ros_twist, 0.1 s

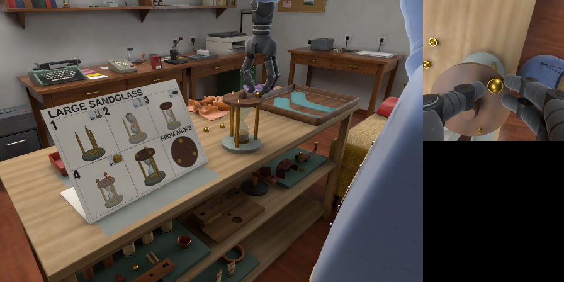R 598 -233 225, -1 0 -100, -99 -11 1, 25, tips 0 -24 176, 15 24 178, -15 23 178. Base. Camera 24 578 493, 63 -64 -44, -71 -70 -1

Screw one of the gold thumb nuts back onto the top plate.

twist: {linear: {x: 0.005, y: 0.001, z: -0.026}, angular: {x: -0.02, y: -0.02, z: 0.03}}
gripper: {position: 0.025}
thumb: {thumb_x: 0.000, thumb_y: 0.000, thumb_z: 0.000}
index: {index_x: 0.000, index_y: 0.000, index_z: 0.000}
middle: {middle_x: 0.000, middle_y: 0.000, middle_z: 0.000}
cmd_vel: {linear: {x: 0.000, y: 0.000}, angular: {z: 0.00}}
